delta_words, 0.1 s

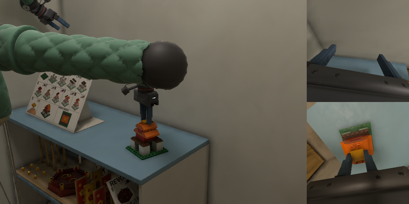R -33 507 1268, 0 100 0, -57 0 82, 31. L -499 203 1883, 65 64 42, 65 -18 -74, 110. Base. Camera 643, 0 32 95, 100 1 0

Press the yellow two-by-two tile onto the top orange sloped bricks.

R down 8 tipaway 0 close 10 L right 0 B500500500
